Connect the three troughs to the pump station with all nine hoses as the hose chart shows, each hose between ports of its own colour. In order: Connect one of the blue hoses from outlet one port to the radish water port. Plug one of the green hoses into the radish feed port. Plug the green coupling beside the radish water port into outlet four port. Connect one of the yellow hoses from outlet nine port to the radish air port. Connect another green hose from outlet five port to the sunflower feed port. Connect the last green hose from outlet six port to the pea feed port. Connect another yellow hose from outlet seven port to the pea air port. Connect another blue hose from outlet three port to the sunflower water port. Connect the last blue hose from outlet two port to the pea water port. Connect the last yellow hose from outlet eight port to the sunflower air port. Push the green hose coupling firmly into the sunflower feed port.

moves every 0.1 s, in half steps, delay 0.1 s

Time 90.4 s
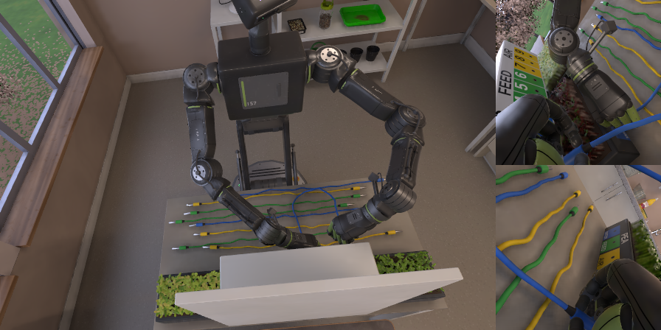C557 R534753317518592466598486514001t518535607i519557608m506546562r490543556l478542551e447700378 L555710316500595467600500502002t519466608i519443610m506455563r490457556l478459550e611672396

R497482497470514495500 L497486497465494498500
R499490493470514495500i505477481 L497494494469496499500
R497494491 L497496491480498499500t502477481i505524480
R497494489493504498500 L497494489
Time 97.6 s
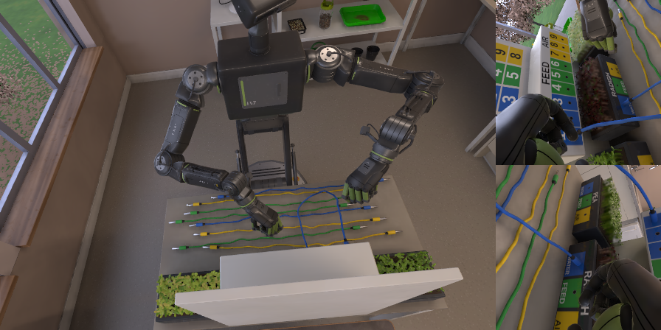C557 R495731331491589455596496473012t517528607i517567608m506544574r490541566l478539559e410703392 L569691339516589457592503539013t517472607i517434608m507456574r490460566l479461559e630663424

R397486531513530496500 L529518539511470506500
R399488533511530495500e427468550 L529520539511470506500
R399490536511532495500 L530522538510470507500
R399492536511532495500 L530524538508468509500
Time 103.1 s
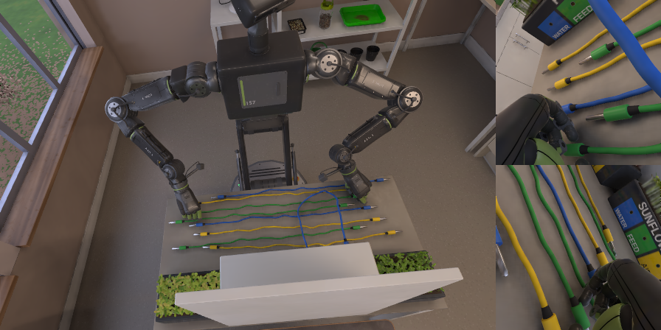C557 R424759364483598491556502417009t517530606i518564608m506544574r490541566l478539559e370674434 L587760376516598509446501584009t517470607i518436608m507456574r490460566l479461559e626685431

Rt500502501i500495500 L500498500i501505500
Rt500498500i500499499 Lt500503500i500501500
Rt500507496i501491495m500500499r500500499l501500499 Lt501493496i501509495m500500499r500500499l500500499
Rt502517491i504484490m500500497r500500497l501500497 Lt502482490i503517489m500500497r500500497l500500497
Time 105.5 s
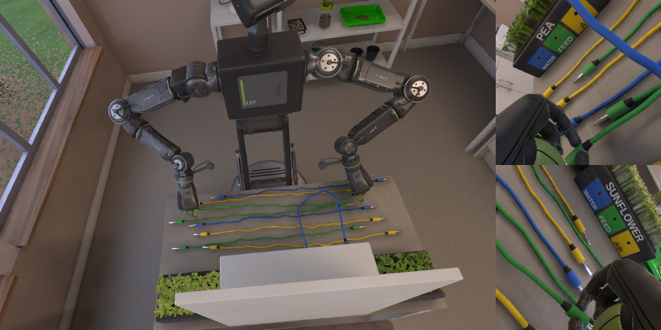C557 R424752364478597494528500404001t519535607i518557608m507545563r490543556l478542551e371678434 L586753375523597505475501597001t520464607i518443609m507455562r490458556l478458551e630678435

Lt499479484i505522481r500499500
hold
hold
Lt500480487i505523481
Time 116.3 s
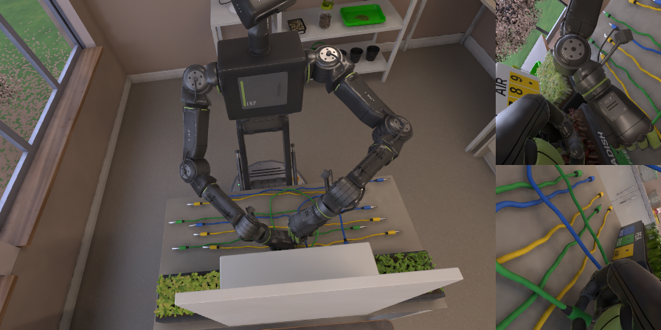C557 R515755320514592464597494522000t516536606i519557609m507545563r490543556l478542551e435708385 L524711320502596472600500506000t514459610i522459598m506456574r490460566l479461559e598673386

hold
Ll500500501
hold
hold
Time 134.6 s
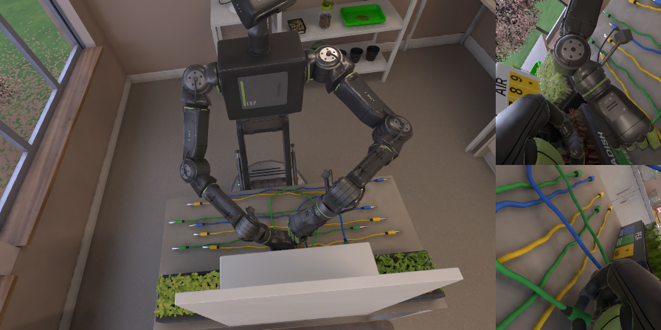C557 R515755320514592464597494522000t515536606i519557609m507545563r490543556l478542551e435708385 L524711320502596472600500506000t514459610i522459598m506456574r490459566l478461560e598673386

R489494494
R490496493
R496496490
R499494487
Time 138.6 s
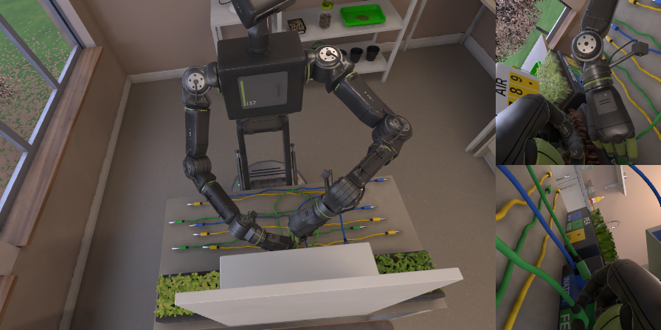C557 R517750311533576444593464506001t516535607i519557609m507545563r490543556l478542551e434716394 L524711320502596472600500506000t514459610i522459598m506456574r490459566l478461560e598673386

R498494510t500506497i501494497
R497496525492504500500t500499500i500501500
R496500540483506500500t501497500i500503500
R498502535t501494501i499506499m500500501
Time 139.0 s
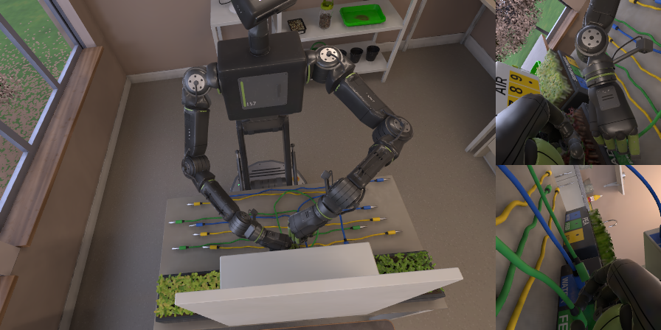C557 R517750313532573440593464506003t516533607i519558610m507545563r490543556l478542551e432717396 L524711319502596472600500506000t514459610i522459598m506456574r490459566l478461560e598673386

R500500517494500500500t501492501i499509498m500499505r500498503l500499501
Rt501497499i499506498m500500506r500498507l501498505
Rt500501499i499502499m500500506r500498506l500499504
Rt500502499m500500506r500500502l500499503
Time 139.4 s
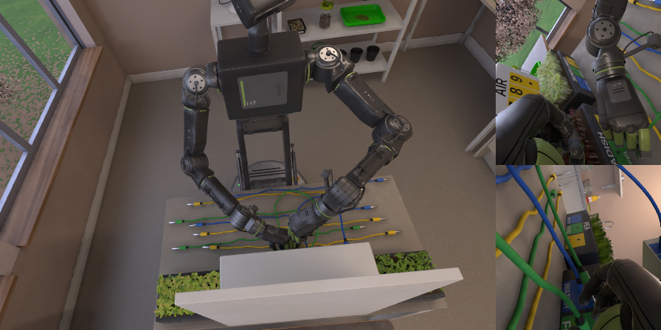C557 R517750317531571437593465507013t517527607i518566608m507544568r490541561l479540554e430720400 L524711320502596472600500506000t514459610i522459598m506456574r490459566l478461560e598673386

Ri500499500r500500502l501498503
Rl501499503
Rm500500501
Rt500504500i500495500m500500501r500500503l500501502
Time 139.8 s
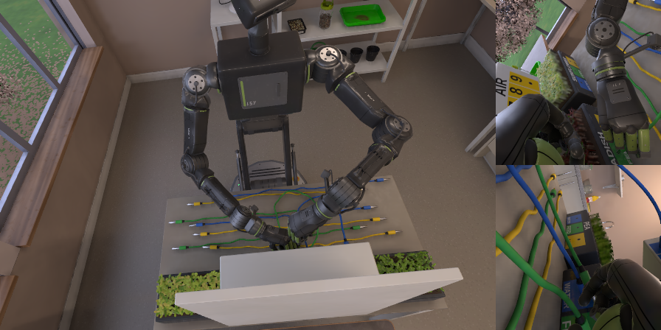C557 R517750316531571437593465507011t517528606i518565608m507544573r490540564l479539558e430720400 L524711320502596472600500506000t514459610i522459598m506456574r490459566l478461560e598673386

R499498501t500505500
Ri501495500l500500501
Ri501495500
Ri501495500
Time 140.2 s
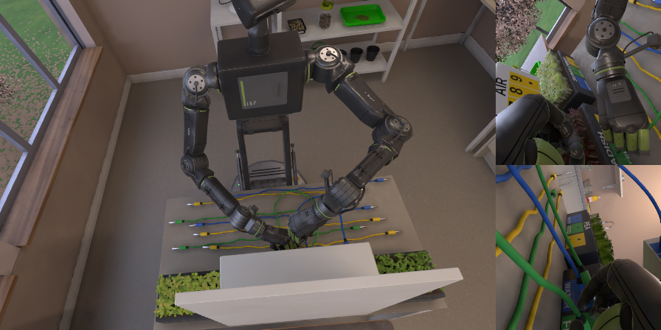C557 R517750316531571437593465507004t517533607i518560608m507544574r490540566l479539559e430720400 L524711320502596472600500506000t514459610i522459598m506456574r490459566l478461560e598673386

Rt500502500i500495500
Rt500503500i500495500
Rt500503500i500495500
Rt500499499i500499499
Rt502509495i502490494m500500499r500500498l500500499
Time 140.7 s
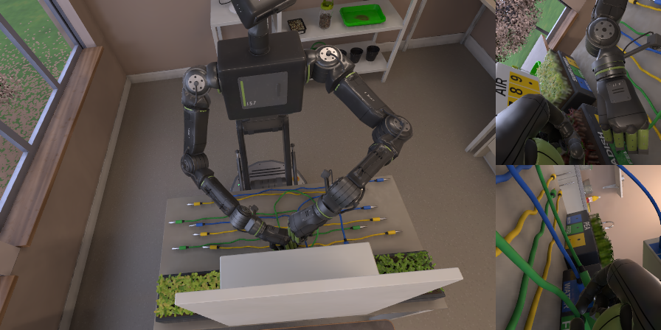C557 R517750317532571437593465507000t517535607i519555609m507544574r490540566l479539559e430720400 L524711320502596472600500506000t514459610i522459598m506456574r490459566l478461560e598673386

Rt503519488i504482487m500500497r500500497l501500497
Rt504525484i506477482
Rt504524483m500500497r500500497l501501497
Rt503521486i505480485m500500497r500500497
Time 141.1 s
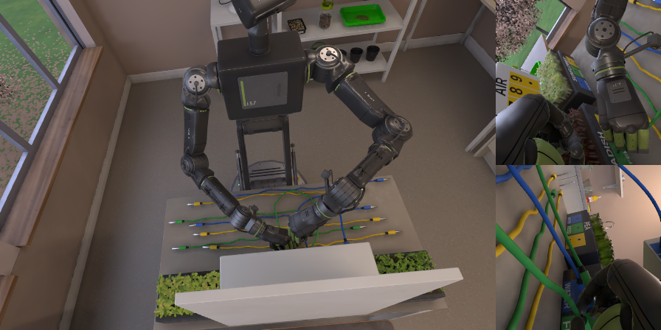C557 R517750316531571437593465507000t518537606i519553608m507544572r490540564l479539557e430720400 L524711320502596472600500506000t514459610i522459598m506456574r490459566l478461560e598673386

R499494499t503518489i504483488m500500497l500500498
R497494494t502513493i503487492m500500497r500500497l500500498
R497494489m500500497l500500498
R498494483t502515491i503485490m500500497r499500497l500501498
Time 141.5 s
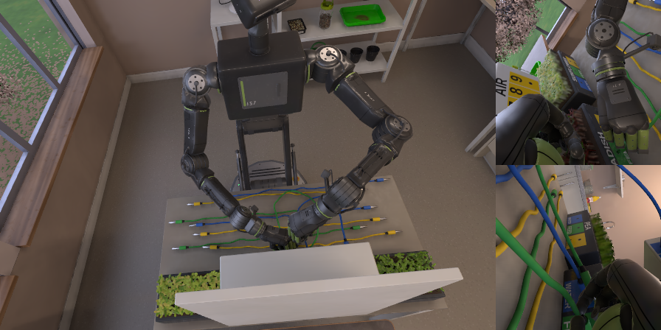C557 R517750316532571437593465507000t518537606i519553608m507544568r491540560l479540554e430720400 L524711320502596472600500506000t514459610i522459598m506456574r490459566l478461560e598673386

R496494476t502517490i504483489m500500497l500501498
R495494472t502520488i504482487m500500497r500501498
R495494469t503522486i505480485m500501498l500501499
R495494472t503524484i505478483r500501499l500501499
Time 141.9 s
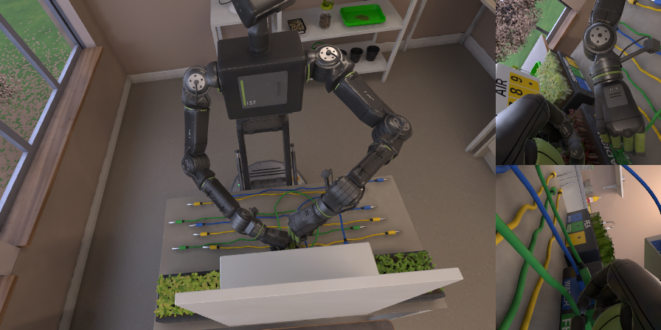C557 R517750314532571437593465507000t518537605i519553607m507544564r490540557l479541552e432719398 L524711320502596472600500506000t514459610i522459598m506456574r490459566l478461560e598673386

R494492476t503523485r499501499
Ri505479485r499501499
R493490479r500502499
hold
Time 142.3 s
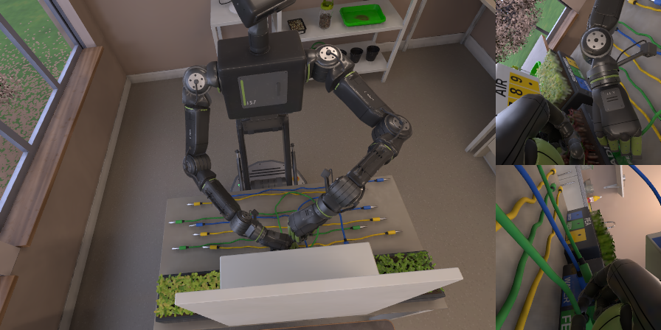C557 R517751312532571437593465507000t518538604i519553606m507545563r490542556l478542551e433718397 L524711320502596472600500506000t514459610i522459598m506456574r490459566l478461560e598673386

hold
hold
hold
hold
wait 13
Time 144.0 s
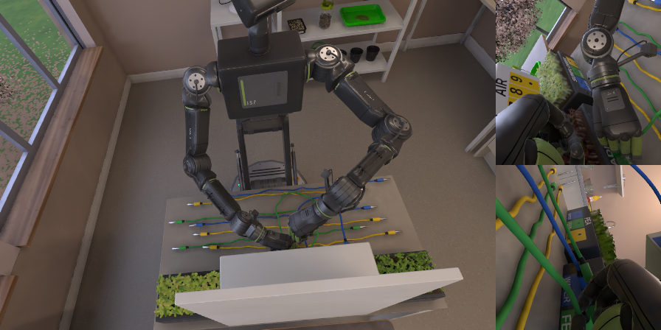C557 R517751312532571437593465507000t519538604i519552605m507545563r490543556l478542551e433718397 L524711320502596472600500506000t514459610i522459598m506456574r490459566l478461560e598673386

hold
hold
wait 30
R496492493t502521488i504480487 L497476517
R498494507t501514494i502488493m500499503r500499502l500499501 L499454534t503502497i497486509
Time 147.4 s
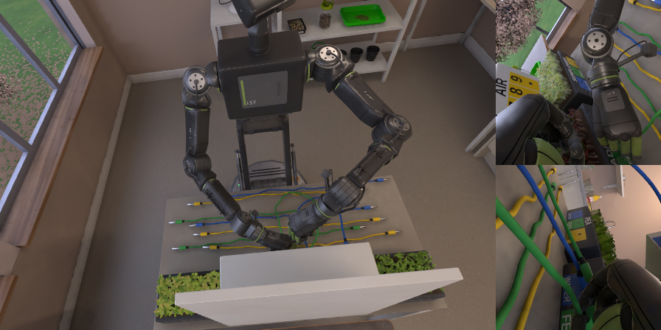C557 R517751312532571437593465507000t519538603i519552605m507545563r490543556l478542551e433718397 L524710320502596472600500506000t514459610i522459598m506456574r490459566l478461560e598673386

R497492511t499500500i500503500m500498507r500498506l501498505 L520436542494494500500t503508498i496479510
R498488513t499491503i498513501m499500508r500496507l500499506 L544430544490486498500t503511496i496478508
R500482517t500489503i498513501m499500506r500498507l500499504 L568436546486480497500t502509497i498485504
R499476520t500489503i498510501m500500505 L584448542483476497500
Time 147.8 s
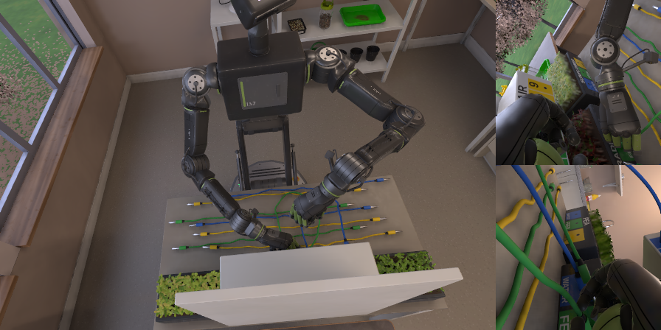C557 R517750314531571436593465507004t518533606i519561607m506544570r490540562l478540556e432719398 L531697328505594467599500513006t517468607i518438607m506456574r490459566l478461560e606668391

R500470517t500496500i499503501m500500502l500500502 L594464535484470498500
R501466513501502501500t500500499m500500502r500501501 L598482531492466500500
R510466510506506503500i500499500 L596498525499464501500e553486576
R518468508508512506500r500500501l501500501 L590508522501464504500
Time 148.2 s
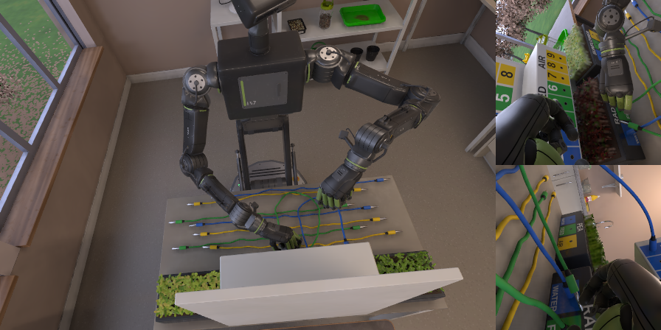C557 R517743317530571437594465505013t518527607i517567608m506543574r490540565l478540558e429719399 L552691335514591461593501536012t518472606i518434608m506456574r490459566l478461560e621664407

R524474505511516509500 L584516522506464506500
R527482502511520509500 L581520522507464507500
R528486504511520509500l500499501 L579524519510464507500
R528490504511520509500e546498490 L575526517510464507500
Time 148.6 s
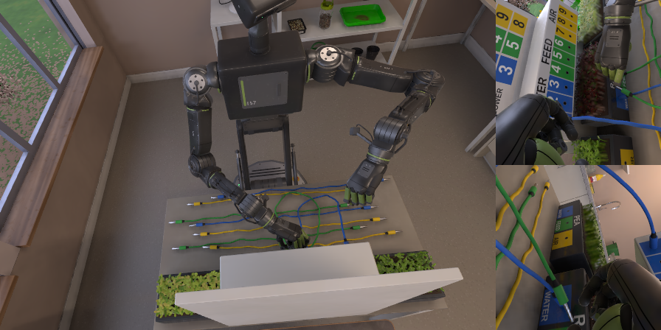C557 R523739318518578440595471491012t518527607i517566608m506543574r490540566l479540559e437720399 L571695340519593469580504560012t518472606i518434608m506456574r490459566l478461560e630662423

R525492501510520510500e539490480 L572530515510464507500
R524494499511518512500e544490483 L569534515510466507500
R525494501511518509500e544488483 L563538514508466509500
R524494502510518507500e536484480 L558540514507464507500
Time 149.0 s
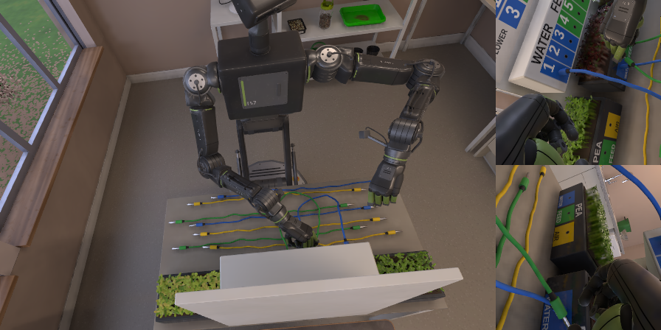C557 R528738318504584445595480476012t518528607i517566608m506543574r490540566l479539560e447720397 L587703344519596481562503579012t518472606i518434608m506456574r490459566l478461560e633661434

R521498502508514509500e533484482 L551546515506462506500
R517500503507512507500e533488491 L543552514504464504500
R511502503506508503500e523492492 L531560512504464504500
R507504502504506502500e512492492 L521566510503462503500
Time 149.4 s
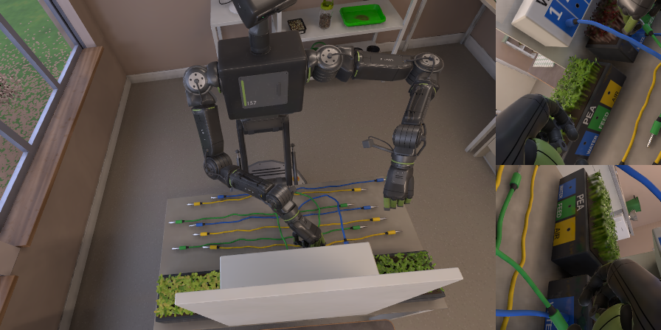C557 R533739318494587451593487464012t518528607i517566608m506543574r490540566l479539560e454717394 L598714347518598491537502593012t518472606i518434608m506456574r490459566l478461560e634661440

L507578510501462501500
L500584508500464500500
L497588508500468500500
L496582507499474499500
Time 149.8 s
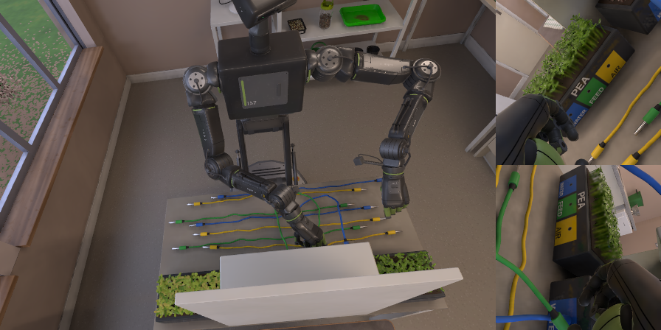C557 R533740318492588452592488462012t518528607i517566608m506543574r490540566l479539560e455716393 L600732349518598497511501599012t518472606i518434608m506456574r490459566l478461560e634665438

L496566504499484499500
L497546503500492500500
L497522503500496500500
hold
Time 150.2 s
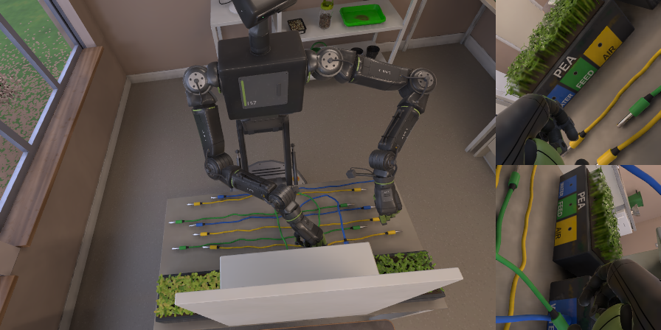C557 R533740318492588452592488463012t518528607i517566608m506543574r490540566l479539560e455716393 L600745350518598500500500600012t518472606i518434608m506456574r490459566l478461560e632672435

hold
L499496501
R499498501
hold
hold
R499496501 L499496501
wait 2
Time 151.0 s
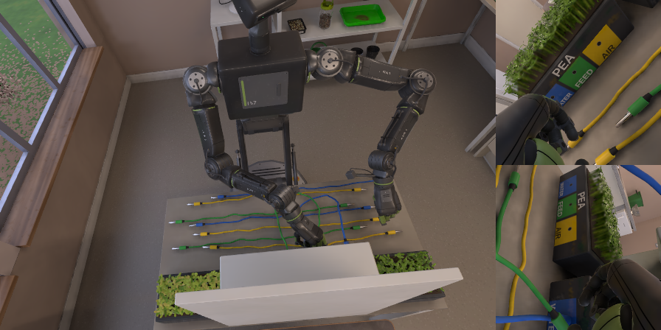C557 R533739318492587452592488463012t518528607i517566608m506543574r490540566l479539560e455716393 L600745349518598499500501600012t518472606i518434608m506456574r490459566l478461560e632672435

hold
R497508500501502501500e500496494
R496518496e496492490
R494526494501502501500e493490487
R494528494503502500500
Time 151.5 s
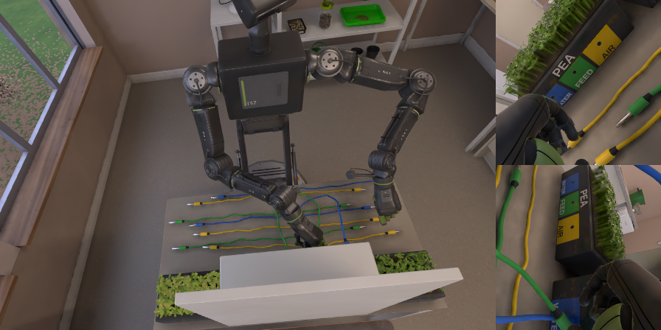C557 R533742317491588453592489462012t518528607i517566608m506543574r490540566l479539560e455715392 L600745350518598499500501600012t518472606i518434608m506456574r490459566l478461560e632672435

R496524496
R500516500
R500508503
hold
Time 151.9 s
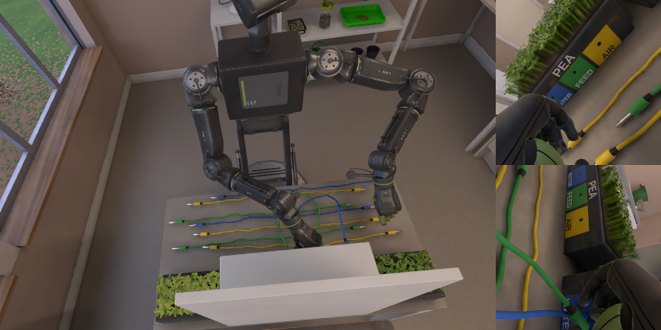C557 R533747316490588454591489461012t518528607i517566608m506543574r490540566l479539560e454715391 L600745349518598499500501600012t518472606i518434608m506456574r490459566l478461560e632672435

hold
hold
Rt500505500i501495500
hold
Ri501495500
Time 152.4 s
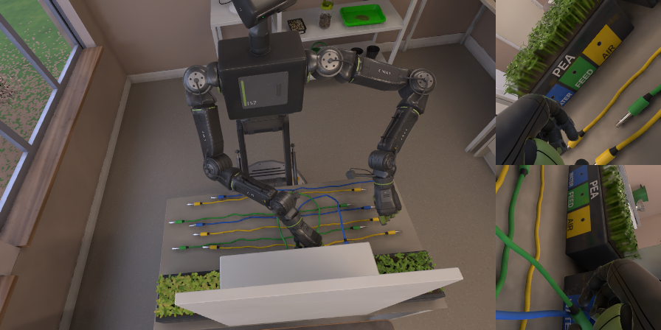C557 R533748316491588454591489461008t518530607i518564608m506543574r490540566l479539560e454715391 L600745349518598499500501600012t518472606i518434608m506456574r490459566l478461560e632672435

Ri500495500
Rt500501500i500495500
Rt500502500i501494500
Rt500503498i501496497m500500499r500500499
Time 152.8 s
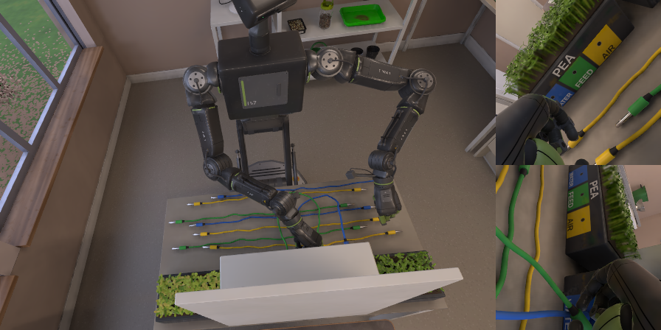C557 R533748316491588454591489461003t518532607i518559609m506543574r490540566l479539560e454715391 L600745349518598499500501600012t518472606i518434608m506456574r490459566l478461560e632672435

Rt501513493i502488492m500500497r500500497l500501498
Rt503521486i504482486l501500497
Rt503524484i505480485m500500497r500500497l501501497
R498492504500498500500t503525483i505478485m500500497r500500497l501501497
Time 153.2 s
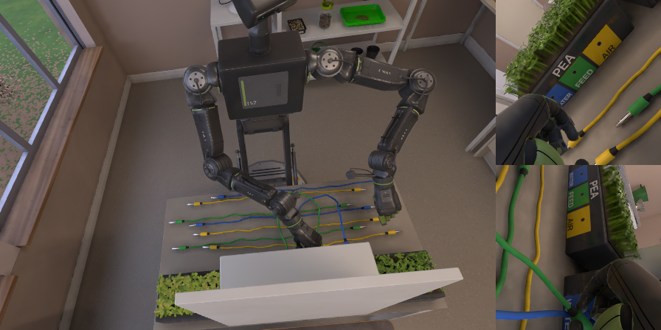C557 R533748316491588454591489461002t518533607i519557607m506543572r490540564l479539557e454715391 L600745349518598499500501600012t518472606i518434608m506456574r490459566l478461560e632672435

R498484510m500500497r500500497
R500474517501494501500m500500497r500500497l500500498
R501466524501488504500t502525482m500500497r500500497l500500498
R504462527501482504500
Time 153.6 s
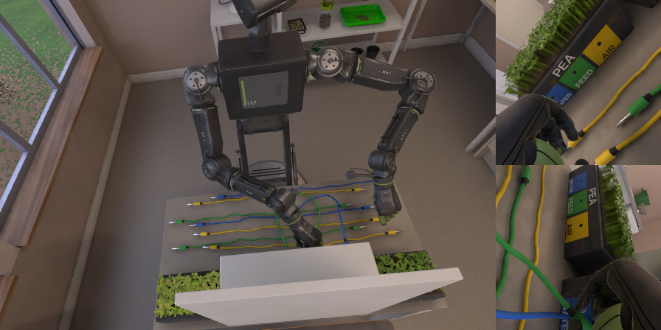C557 R533744319491589454593491464001t519533608i519556608m506544568r490540560l479540554e453715391 L600745349518598499500501600012t518472606i518434608m506456574r490459566l478461560e632672435

R505464526501480504500t502525481m500500497r500501498l500501498
R504472518500484503500
R501484510
Rm500501498r499501499l500501498
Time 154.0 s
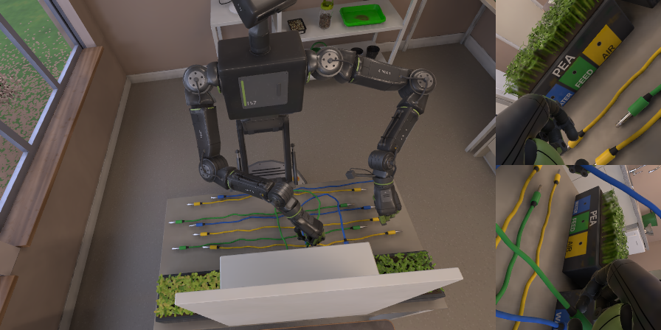C557 R535738323495588453597493476001t519534608i519557608m506544564r491541558l479541552e451713389 L600745349518598499500501600012t518472606i518434608m506456574r490459566l478461560e632672435

hold
hold
R494478511504494502500t502523483i505480486r500501499
R490454521507486504500t501522484i504481487
R481432524507480507500t501521485r500502499
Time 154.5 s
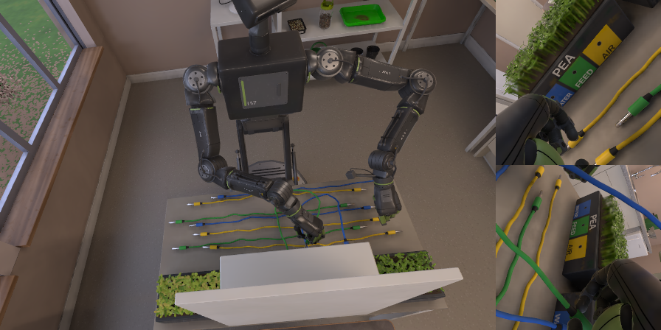C557 R534735325495589455598495479002t519534608i518557608m506545563r490542556l478542551e450712388 L600745349518598499500501600012t518472606i518434608m506456574r490459566l478461560e632672435

R477420522510476507500i504482488
R470414512513474505500t501520485
R468414498513472502500t501520486i504483489
R472428482517474500500
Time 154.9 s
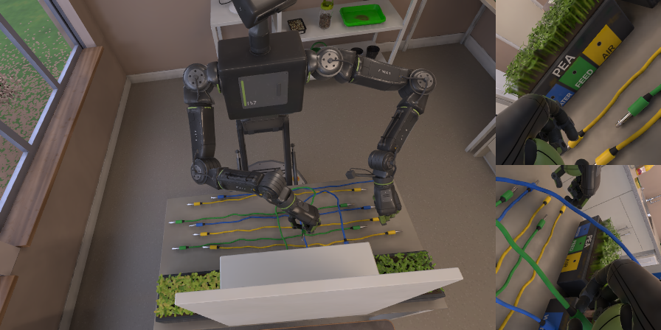C557 R529718328499592461600500497002t519534608i519557608m506545563r490543556l478542550e446704381 L600745349518598499500501600012t518472606i518434608m506456574r490459566l478461560e632672435

R480446470523478501500
R492468466521486499500
R498484469516492499500
R498494483
